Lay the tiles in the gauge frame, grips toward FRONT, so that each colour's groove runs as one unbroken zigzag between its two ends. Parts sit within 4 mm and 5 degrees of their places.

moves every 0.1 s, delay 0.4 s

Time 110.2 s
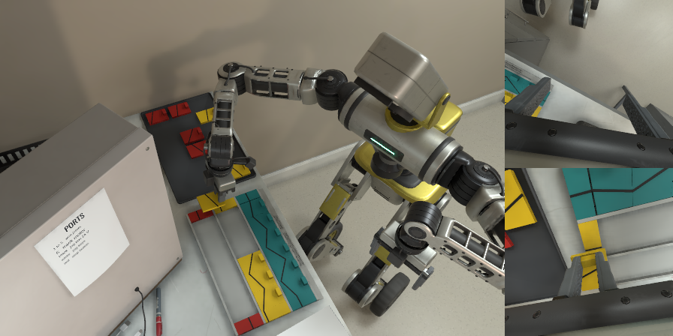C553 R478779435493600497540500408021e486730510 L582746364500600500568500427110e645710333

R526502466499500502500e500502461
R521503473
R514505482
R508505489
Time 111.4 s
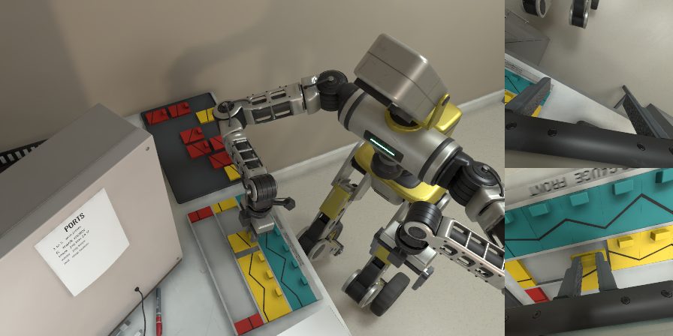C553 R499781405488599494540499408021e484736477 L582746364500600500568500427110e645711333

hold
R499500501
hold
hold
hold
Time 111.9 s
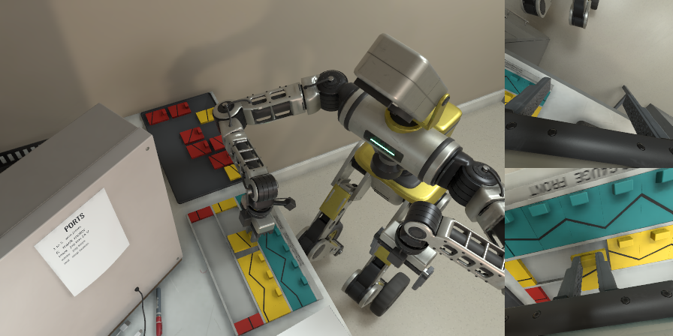C553 R500781405488599494540500408021e484736476 L582746364500600500568500427110e645711333

R500507499
R500513498499500501500
R500514498
R501510499
R505505498
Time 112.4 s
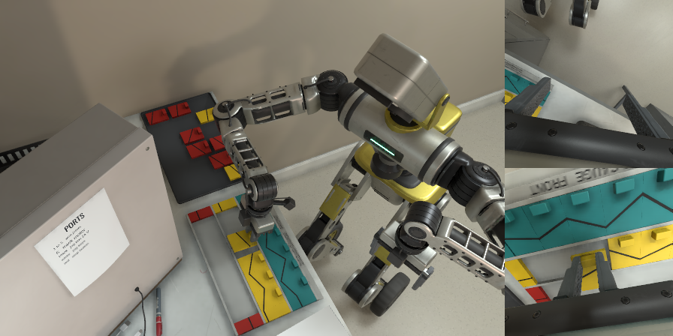C553 R499781406488599494540500408021e484736477 L582746364500600500568500427110e645711333

R508502496500500499500
R506501497502500496500
R502501499503500493500
R501501499503500492500
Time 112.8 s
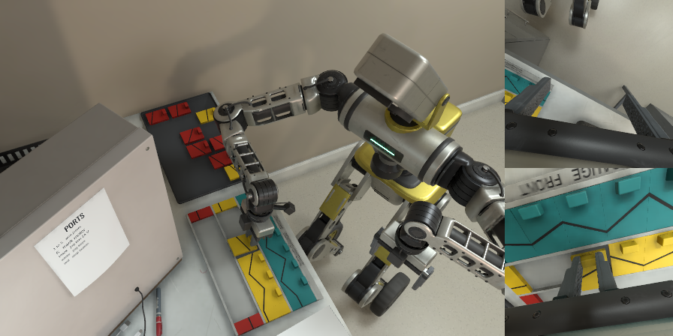C553 R499786405487599494540499408021e484739477 L582746364500600500568500427110e645711333

R501502499503500492500
R500502499
R500502500
hold
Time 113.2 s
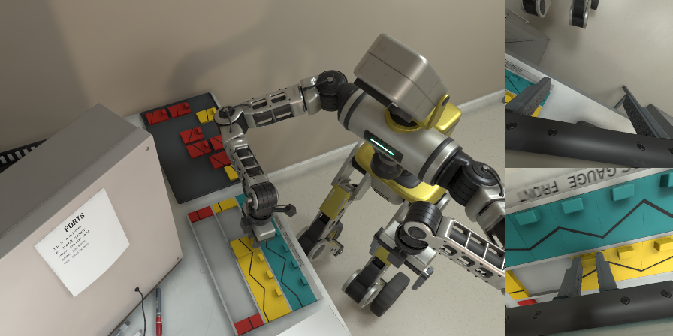C553 R501787404492600496540500408021e485739475 L582746364500600500568500427110e645711333

hold
R500501500500500500517
hold
hold
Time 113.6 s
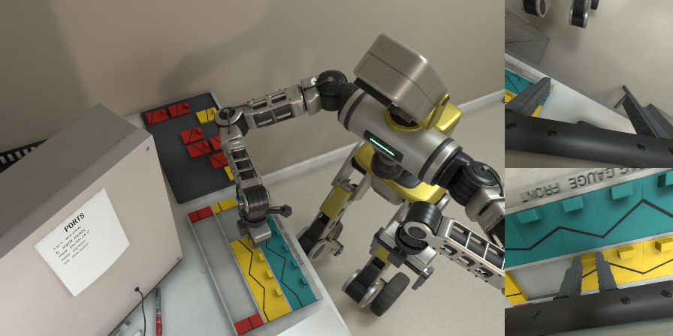C553 R501788404498600499539500408021e485740474 L582746364500600500568500427110e645711333

hold
hold
hold
R500493500
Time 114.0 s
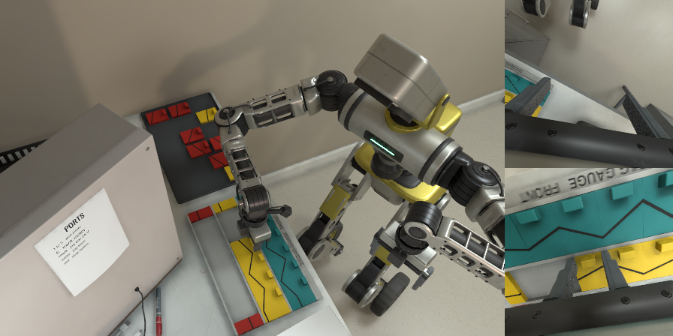C553 R501788404499600499539499408038e485740475 L582746364500600500568500427110e645711333

R499485501
R497479509
R495477519
R492483534
R489490546e496490548
R487497552e500490555
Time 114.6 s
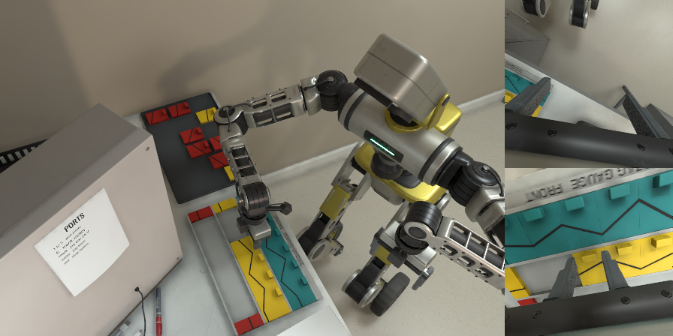C553 R500784405498600499539499408038e485739474 L582746364500600500568500427110e645711333

R486500553
R487501553501500499500
R487500552
R486500551
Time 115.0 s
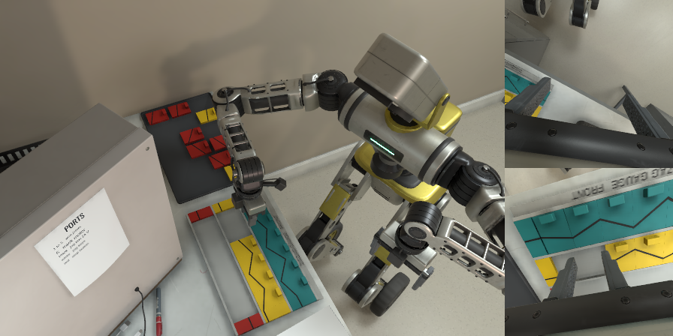C553 R496777421498600498539499408038e483734488 L582746364500600500568500427110e645710333

R486500552
R487500552
R487500552
R487500552
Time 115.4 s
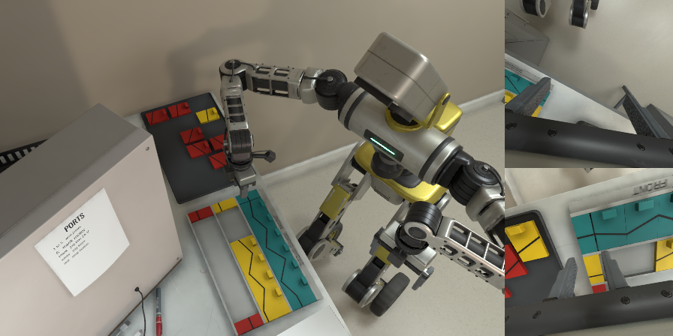C553 R491777444499600499539499408038e487730514 L582746364500600500568500427110e645710333

R486500553e537479536
R486500552
R486500551500499500500
R486500552
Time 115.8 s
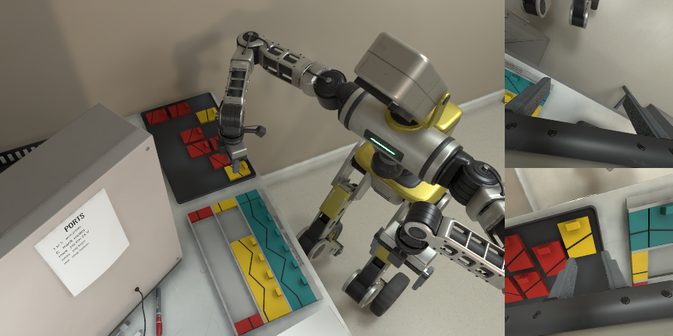C553 R485777467499600499539499408038e499721536 L582746364500600500568500427110e645710333

R486500552
R486501552
R486501552501500500500e522494509
R486501552e518498507
